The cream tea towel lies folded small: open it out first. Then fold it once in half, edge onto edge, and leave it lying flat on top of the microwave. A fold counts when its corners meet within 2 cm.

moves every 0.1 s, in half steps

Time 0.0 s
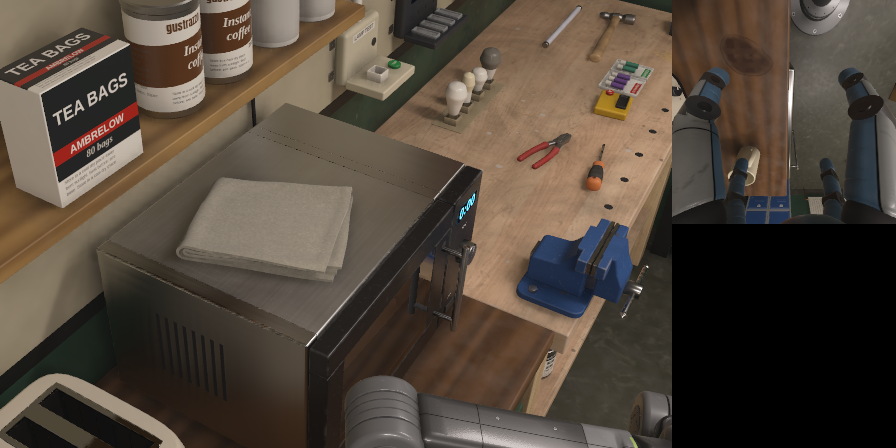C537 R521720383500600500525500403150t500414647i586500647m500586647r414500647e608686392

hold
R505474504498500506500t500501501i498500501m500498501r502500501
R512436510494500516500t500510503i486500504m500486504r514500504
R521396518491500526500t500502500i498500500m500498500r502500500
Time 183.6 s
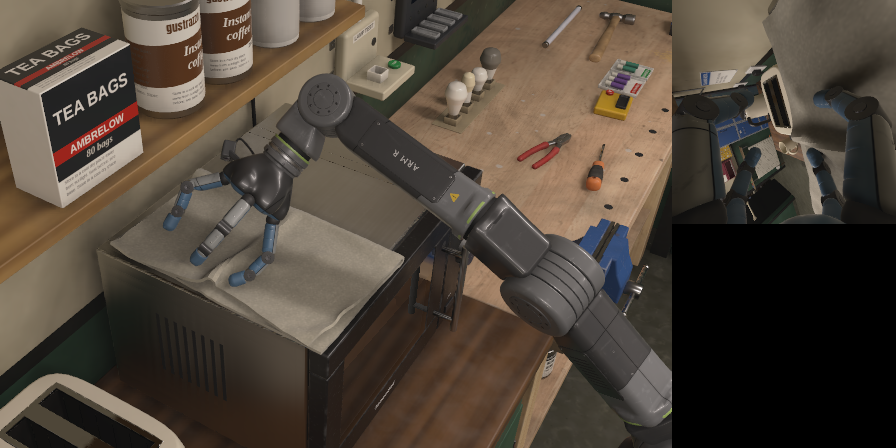C537 R467683476436564457577555467095t500444646i555500647m500555646r445500647e578678458

hold
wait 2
R501498498500498500500t500498500i503500499m500503500r498500500
R501498498500496500500i504500499r497500500
R500496497t500496500i506501499m501506500r496500500
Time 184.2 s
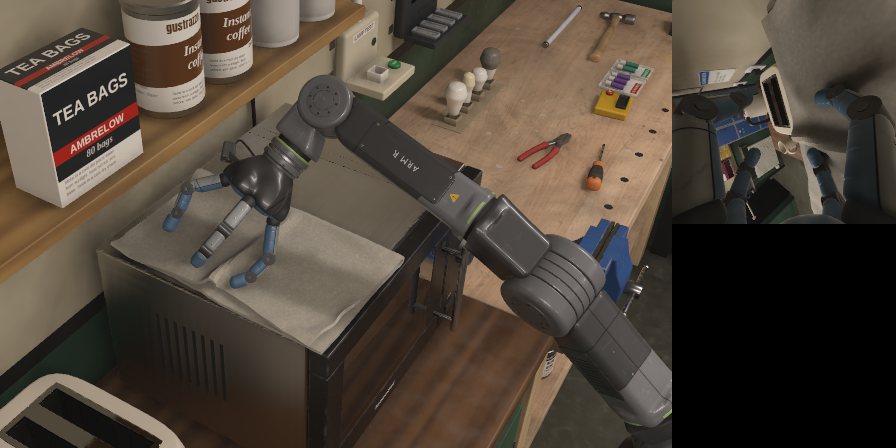C537 R467684476437564456577555468097t500443646i557500646m500556646r443500647e578678458

R501496496500494500500t500498500i505501500r498500500
R501496496500494500500t500496500i507501500m501508500r496500500
R501496496500494500500t500498500m500506500r498500500
R501496496499494502500t500496500i508500500m500509500r495500500
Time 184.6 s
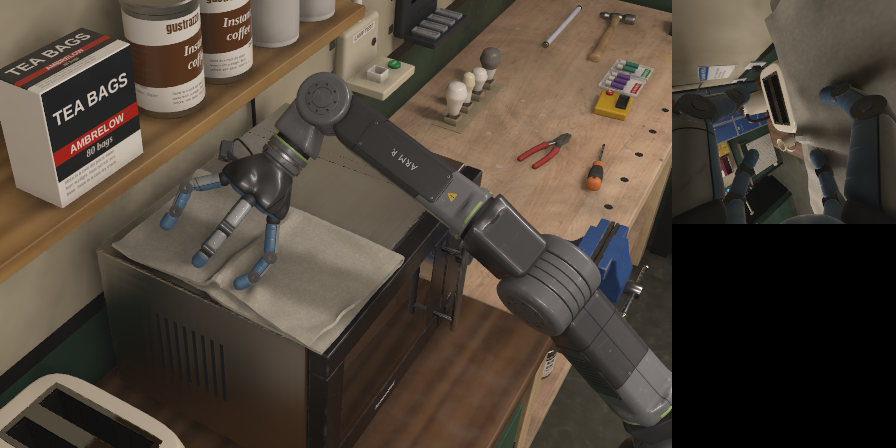C537 R467683475438564455578555470107t500439647i562501646m501562647r440500647e577679459

R501498496499494502500t500498500i506500500m499507500r497500500
R501496496499494502500t500495500i508499500m500509500r495500500
R501498496t500498500i505499500m500507499r498500500
R501496496499496502500t500495500i508499500m500509499r495500500
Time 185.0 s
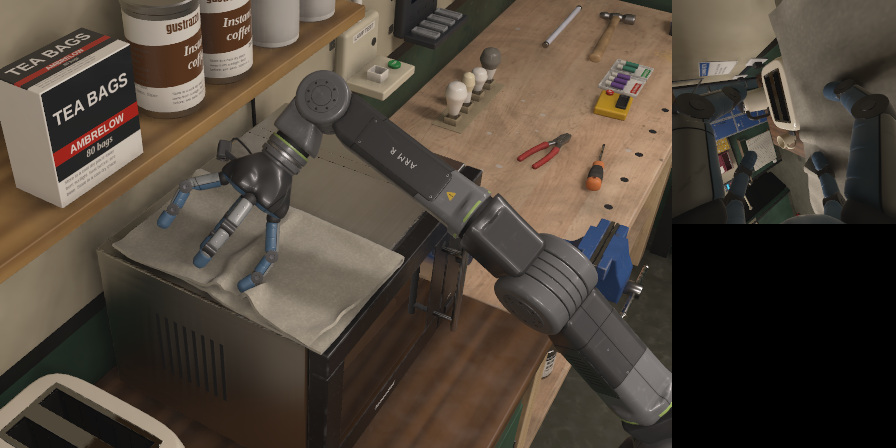C537 R468682475439564453579555472116t500435647i568500647m500567647r435500647e577680460

R501498496499496502500t500498500i505500500m500507499r497500500
R503496497499494502500t500495500i508500499m500510499r495500500
R503498497
R503498497
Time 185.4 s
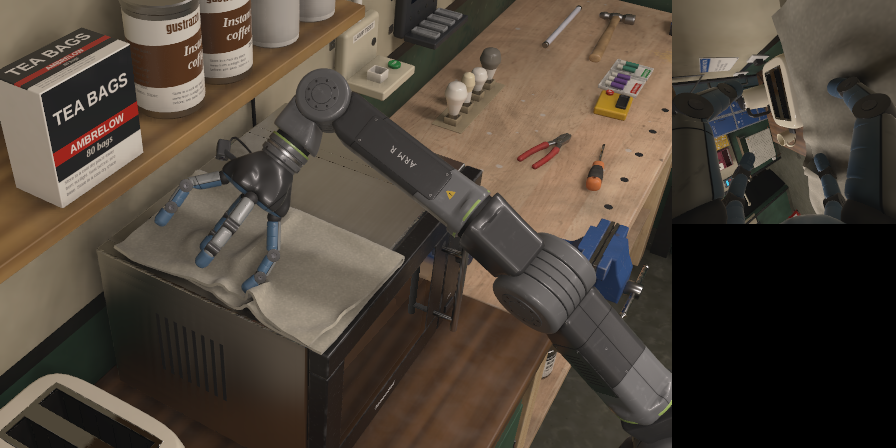C537 R468682474440563451579555474126t500430647i573500647m500572647r431500647e577681461

hold
Ri502500499
Rm499504499
Ri501500500
Ri501500500
Ri500499500m499503499
Rt500501500i498500500m500500499
R496502502499500502500t500502500i495500501m500497500r503500500
R493502505497502503500t500508501i488500502m500489502r512500501
R491502508t500501500i497500500m500496500r502500500
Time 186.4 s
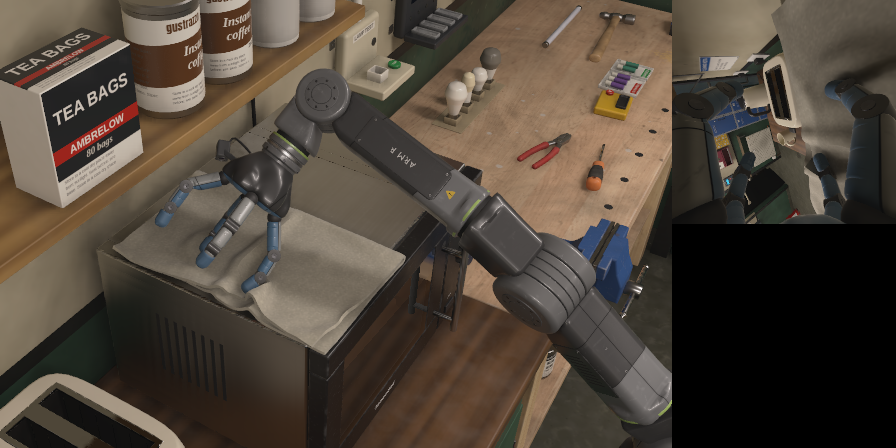C537 R468682474440563450579555474120t500432647i567500647m500569647r434500647e577681461

R491500511496504505500t500505500i491500500m500490500r508500500
R491500511496502505500t500497499i504500499m500503499r495500499
R491500511496502505500t500498499i504500499m500503499
R491500511496502505500t500498500
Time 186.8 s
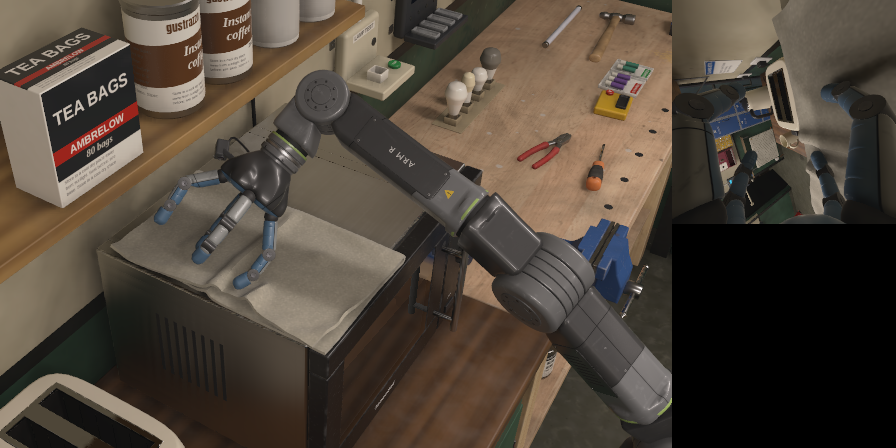C537 R466682475438560450577557472117t500433646i566500647m500566647r435500647e576681462

R488500511496504505500i501500500m500501500r499500500
R490500512
R489502509497504503500
R493502508i501500500
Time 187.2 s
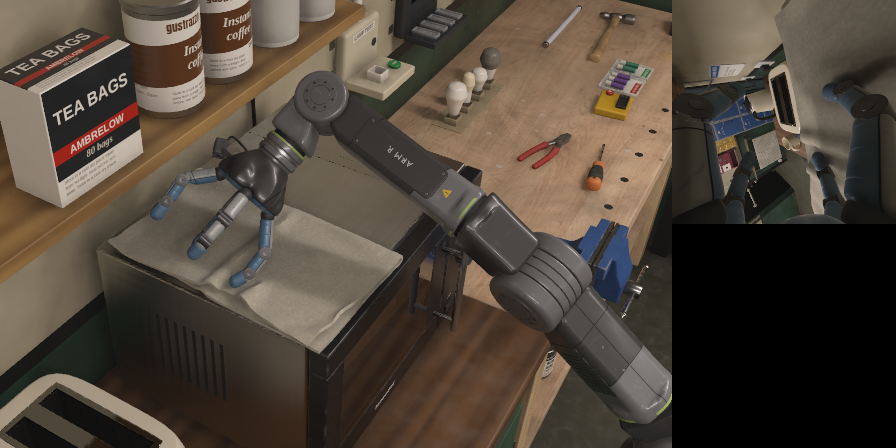C537 R465682477436558450576557469118t500433647i566500647m499567647r433500647e576682463

Rm501500500
hold
R499500502
hold
Rm501501500
Ri502500500
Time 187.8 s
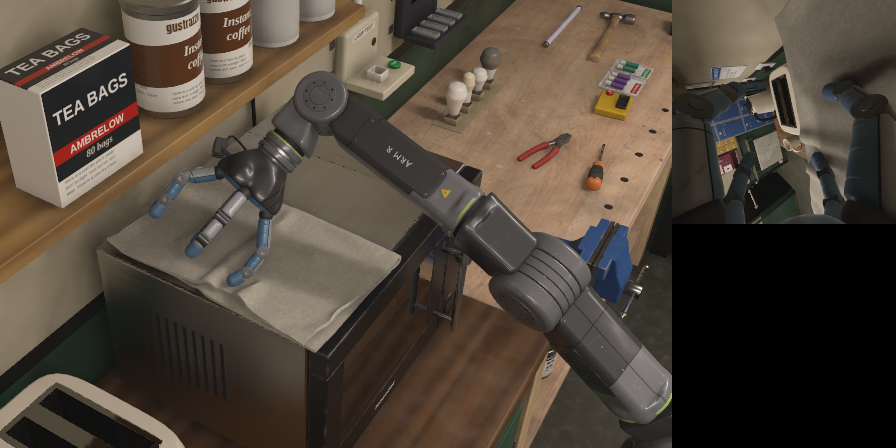C537 R464682478435558450575558469118t500433647i566500647m500567647r433500647e576682463

R501498498t500503500i499500500m501498500r502500500
R505482497t500506500i493500500m500492500r507500500
R512466492t500502500i499500500m500498500r501500500
R524462484503498497500t500501500i498500500m500497500r502500500
R538470475508494494500t500509500i486500500m500486500r514500500
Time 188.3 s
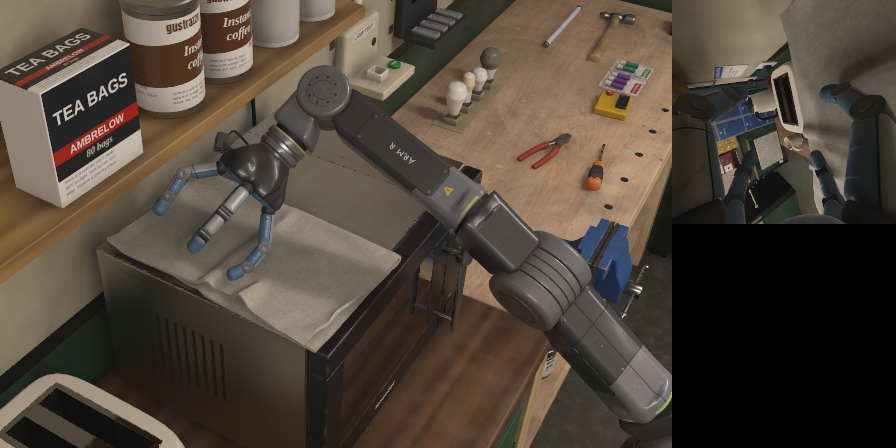C537 R466678477435558450576558469110t500436647i563500647m500563647r437500647e576682464

R549482468512492489500t500500499i498500500m500498500r502500500
R556492463515490486500t500502500i497500500m500498500r503500500
R558498463513490485500t500501500
R560500462514490483500t500504500i496500500m500497500r504500500
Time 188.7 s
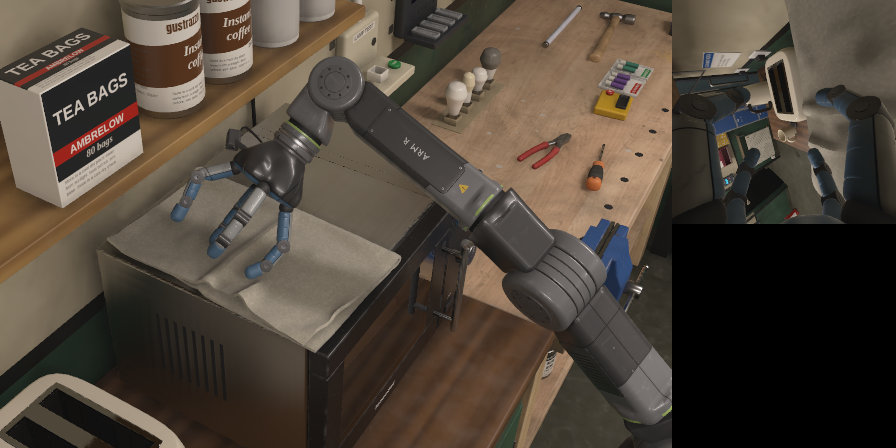C537 R473677472441565452580555476101t500440647i558500647m500557647r442500647e580678459

R560500462516490485500t500504500
R560502462516490485500t500505500i495500500m500495500r505500500
R560502462516490485500t500505500
R560504462516488482500t500505500i495500500m500495500r505500500
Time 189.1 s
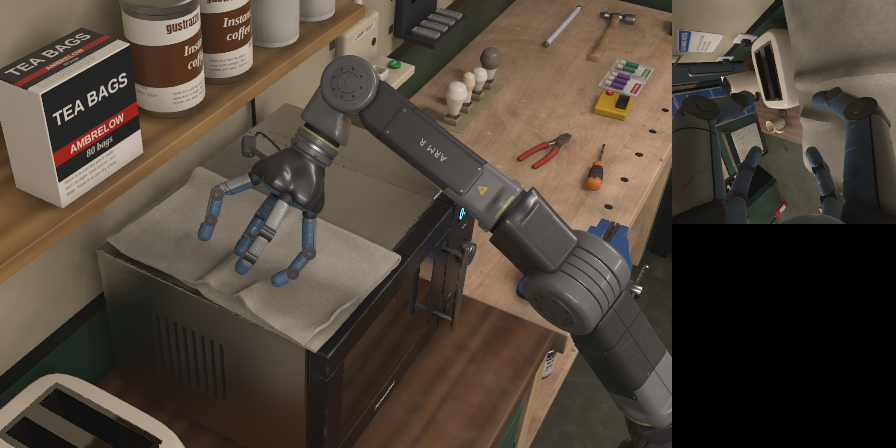C537 R481677467447571454584551483092t500445647i553500647m500554647r447500647e585673453

R560506462516488482500t500502500
R560512462517488480500t500510499i485500498m500485498r515500498
R561514460519488482500t500502500i498500500m500498500r502500500
R561516460519488482500t500504499i495500499m500495499r505500499
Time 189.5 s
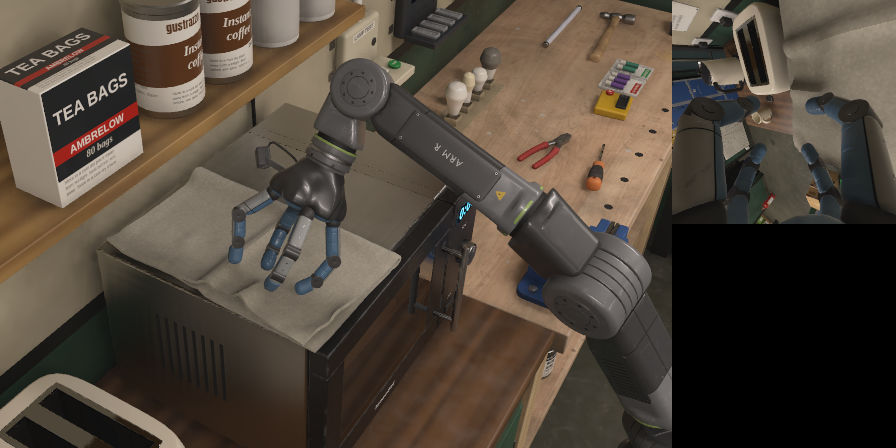C537 R491678461458580458590543493074t500454646i543500646m500543646r457500646e589670449

R561516460519488482500t500501501i502500501m500502501r498500501
R557516462517488483500
R543512471512490486500i501500500r499500500
Rt500501500
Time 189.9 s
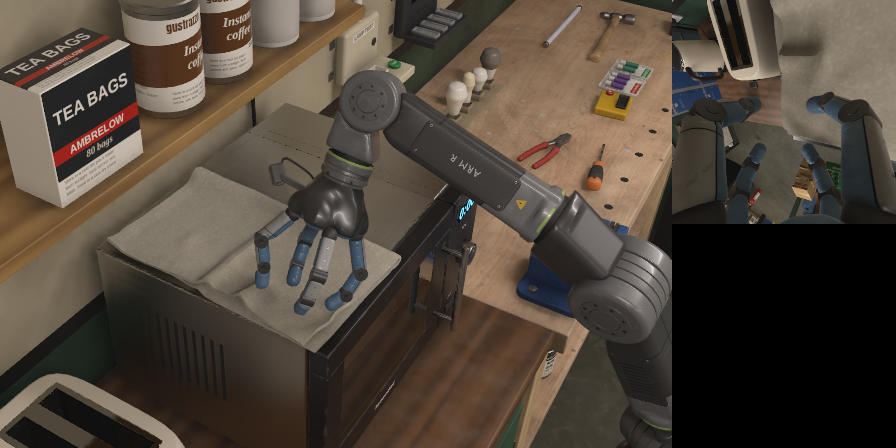C537 R500681455467587463593536502075t500454647i545500647m500545647r455500647e595667444

hold
hold
hold
hold
R500514500
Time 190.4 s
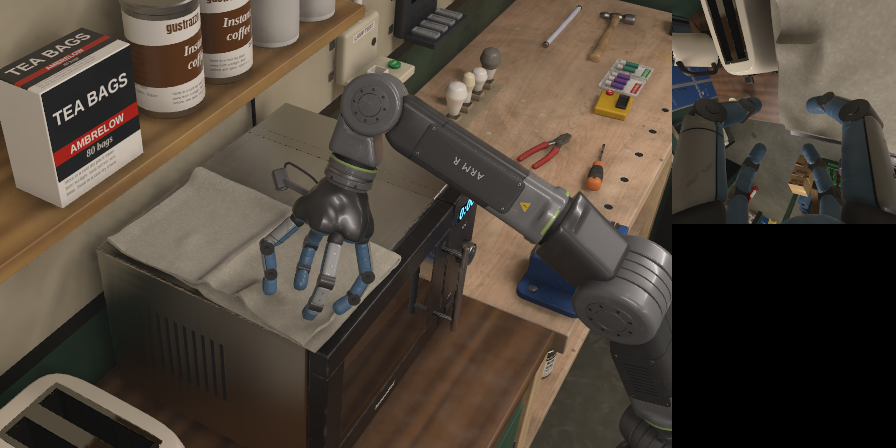C537 R501681454470588463594534503074t500455647i545500646m500546647r455500646e595667444

R500526500m500499500
R500536500
R502536501t500503500i498500500m500497500r502500500
R500526503t500503499i496500499m500496499r504500499
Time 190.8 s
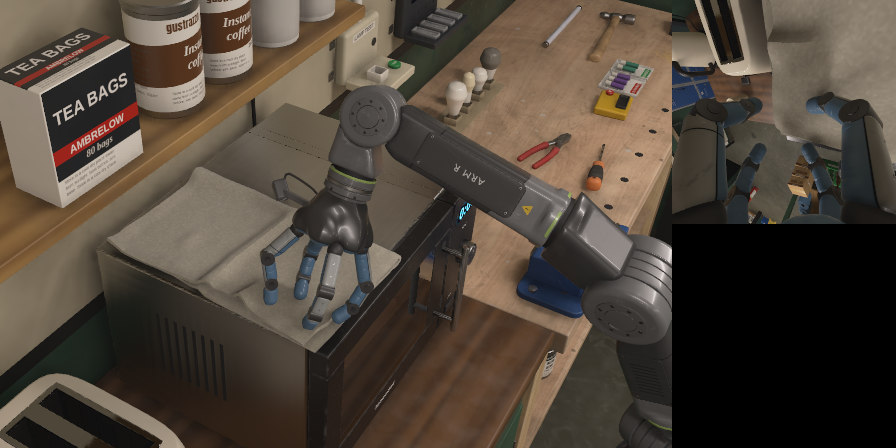C537 R501686454470588463594534503071t500457647i544500646m500544647r456500646e597666443

R500516506t500504499i494500499m500494499r506500499
R498508506t500503500i496500500m500497500r504500500
R499504507t500503500m500496500
R498504509t500501501i500500501m500499501r500500501
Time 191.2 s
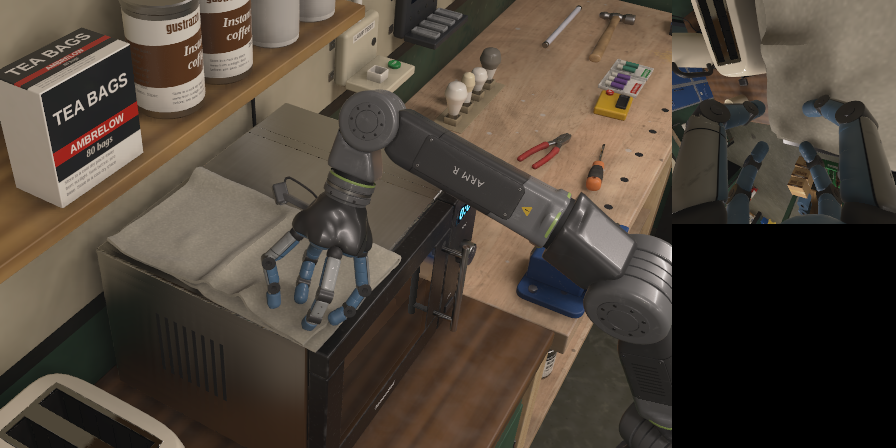C537 R501688455470588463594534503063t500461646i539500646m500539646r460500646e598665443

Rt500504500i496500500m500496500r504500500
R499504507t500504500i496500500m500496500r504500500
R499504507t500505500i496500500m500495500r504500500
R499504507t500504500i496500500m500496500r504500500
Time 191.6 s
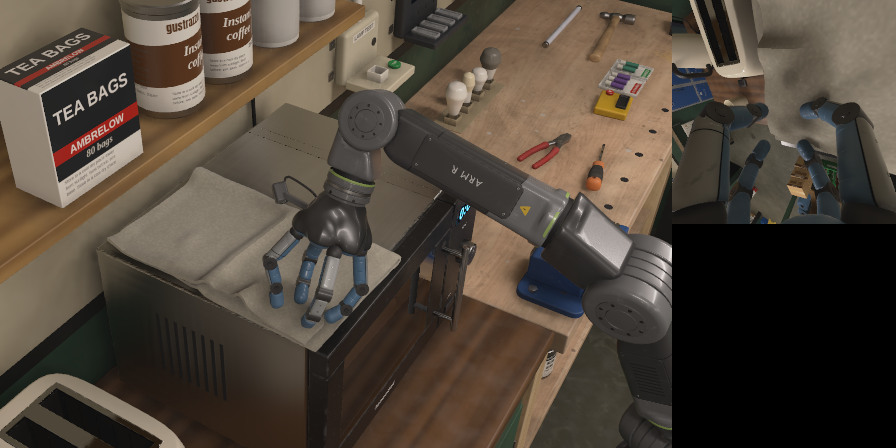C537 R501688456470588463594534503054t500465647i535500646m500535647r464500646e597666443

R498502509m500497499
R499502507t500503499i496500499m500495498r505500499
R498502509t500504500i497500500m500495500r503500500
R499504507t500504501i497500501m500497501r504500501
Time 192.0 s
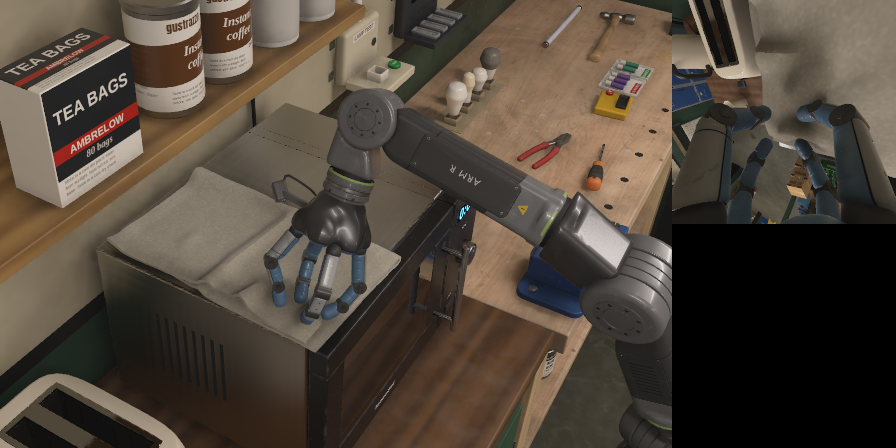C537 R501688457470588463594534503044t500470646i531500646m500530646r469500646e597666443

R499504507t500504501i498500501m500497501r503500501
R499504507t500504500i497500501m500496500r504500500
R499504507t500505500i496500500m500495500r506500500
R499502507i496500500m500495500
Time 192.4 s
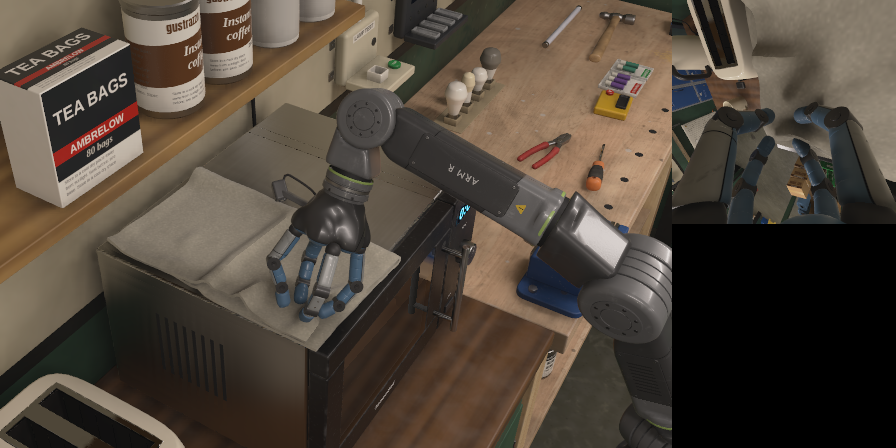C537 R501689458470588463594534503035t500475647i526500646m500526647r474500647e597666444

R499502507t500502499m500498499r503500499
R499502507t500504498i495500498m500495498r505500498
R498504509t500505500i496500500m500496500r505500500
Rt500503501r503500501
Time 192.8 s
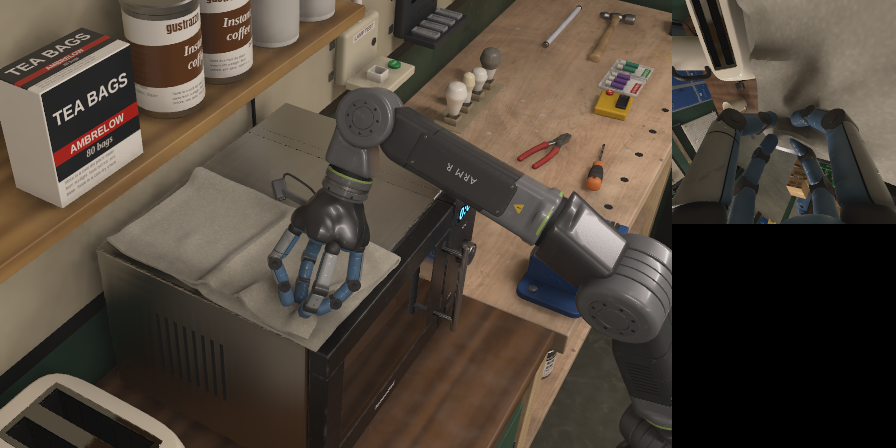C537 R500689460470588463594534503026t500480646i522500646m500522646r479500646e596666444

R498504509t500503501i498500501m500497501r503500501
R499502507t500504500i497500501m500496500r505500500
R499502507t500505500i496500501m500495500r505500500
R498502506t500504500i496500500m500495500r505500500
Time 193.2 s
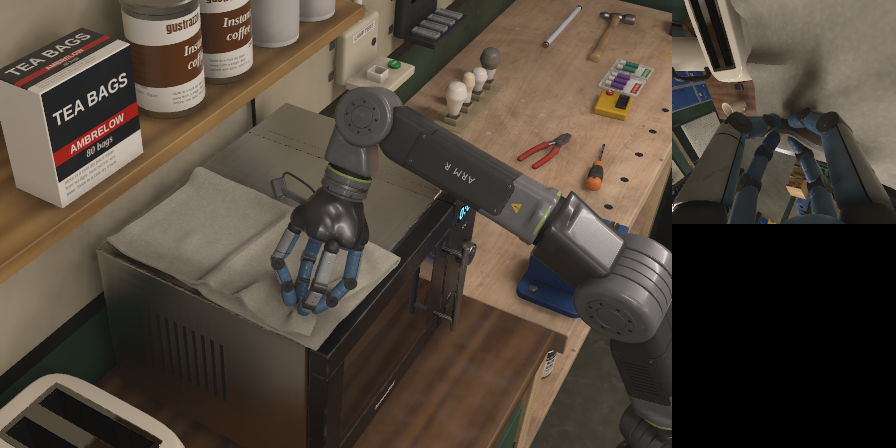C537 R500690461470588463594534503017t500484647i518500647m500517647r483500647e595666444

R499502504t500501500m500498500r502500500
Rt500504499i495501498m500495498r506500498
Rt500504498
Rr505500498
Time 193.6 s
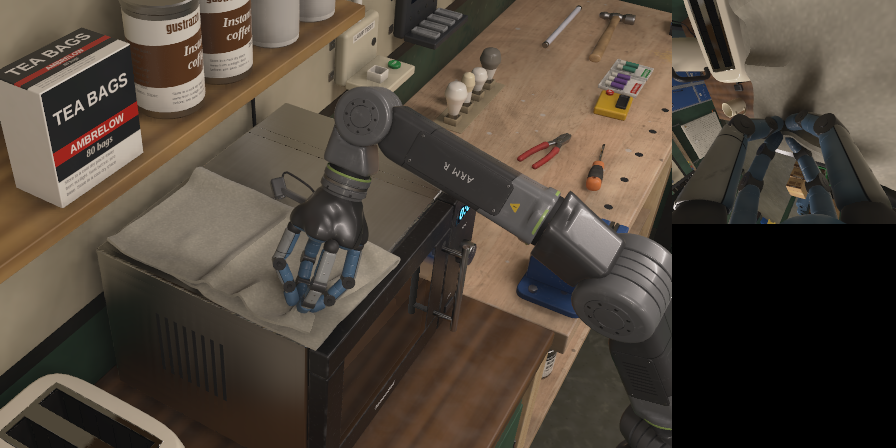C537 R500690461470588463594534503011t500488645i514499646m499515646r487500646e595667445

R499500502i497501499m501496498
hold
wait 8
R503490500t500505498i493501496m501492496r508500496
R507480498t500509496i487501493m501486493r514500493
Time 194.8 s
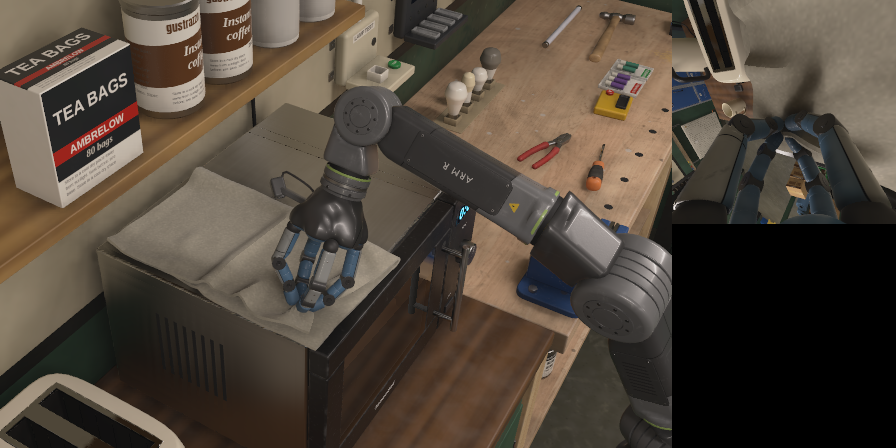C537 R500690461470588463594534503010t500489645i513499645m499514646r488500646e595667445

R512476492t500511494i484501491m501483491r516500490
R518478489
R523484483m501483491r516499491
R526488483
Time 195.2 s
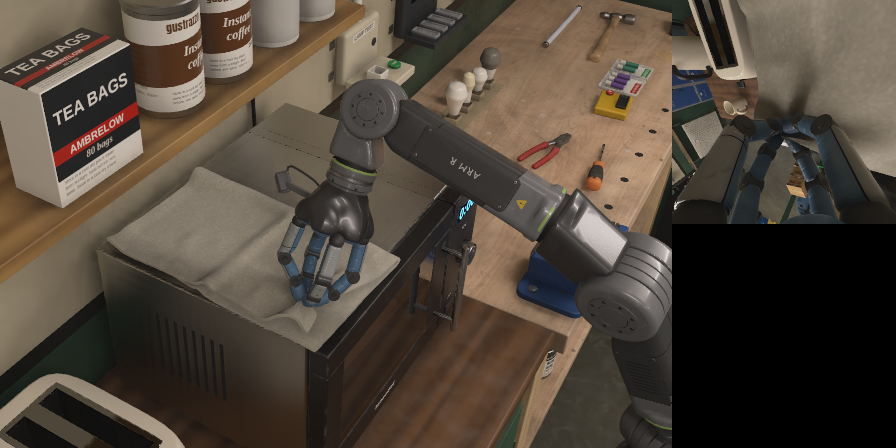C537 R502686460470588463594534503007t500490645i509498643m499513645r489501645e597666445

R522492484
hold
hold
R501500498
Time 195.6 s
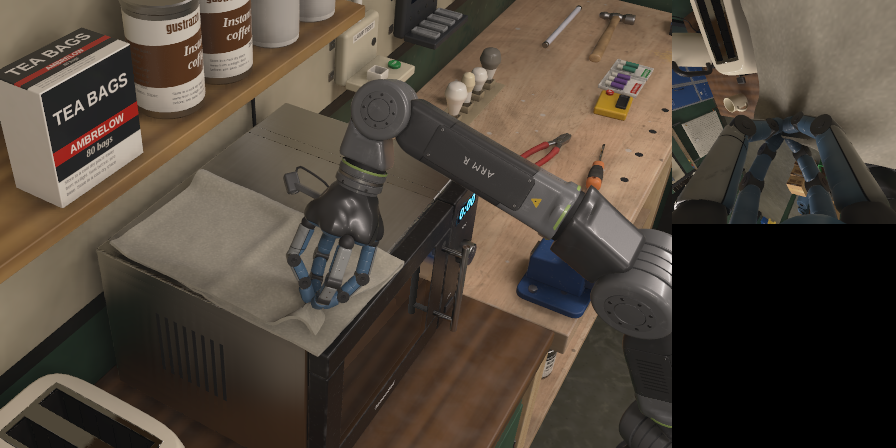C537 R505685458470588463594534503007t500490645i509498643m499513645r489501645e600664444

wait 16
Rt500512493i485502491m501480488r520499488
Rt500518488i476502484m501471480r528499480
Rt500519488i476503484
R501500498t500513491i483503489m501477486r522499486
Rt500502498i497503499m501492496r506499496
Rt500493501i508503503m501504501r495499501
R501502498t500492502i510503504m501505502r493499502
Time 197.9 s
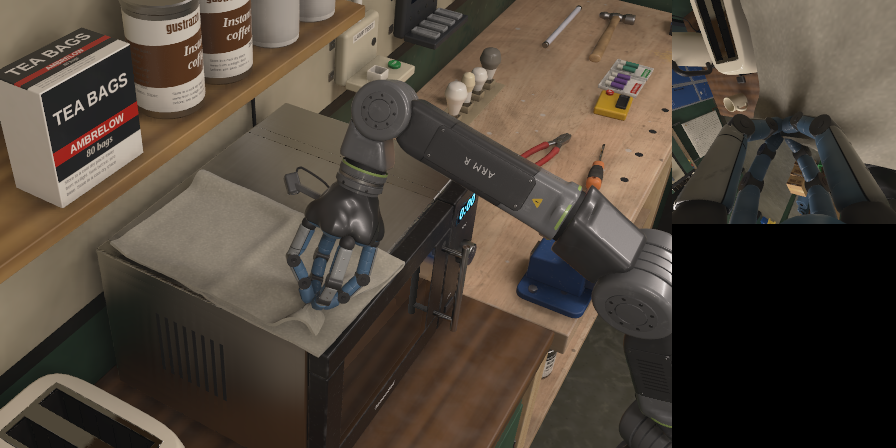C537 R505685458470588463594534503008t500489645i509497643m499513646r488500645e600664444

Rt500492502i511504504m501505501r493500502
Ri510503502m500504500r495500501
Rt500497500i506501501m500504500r496500500
R501500498i502499500m500502500
